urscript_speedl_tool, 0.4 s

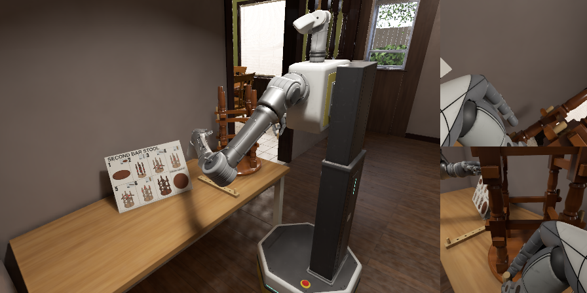R 346 576 1541, -13 82 -56, -98 -1 21, 0, tips 17 38 133, 18 61 135, 7 49 67, -11 46 60. L -90 479 1372, 65 0 76, 76 0 -65, 14, tips 15 -30 134, 16 -72 136, 7 -47 80, -11 -44 71. Base. Camera 1411, -2 39 92, 100 4 0

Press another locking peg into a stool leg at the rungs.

speedl(in_tool([-0.064, 0.030, -0.217, 0.10, 0.00, -0.11]), a=5) # right
rq_move(255) # right
set_thumb([0.000, 0.000, 0.000]) # right
set_index([0.000, 0.000, 0.000]) # right
set_middle([0.000, 0.000, 0.000]) # right
set_ring([0.000, 0.000, 0.000]) # right
speedl(in_tool([0.000, 0.000, 0.000, 0.00, 0.00, 0.00]), a=5) # left
rq_move(222) # left
set_thumb([0.000, 0.000, 0.000]) # left
set_index([0.000, 0.000, 0.000]) # left
set_middle([0.000, 0.000, 0.000]) # left
set_ring([0.000, 0.000, 0.000]) # left
set_base([0.000, 0.000, 0.000])
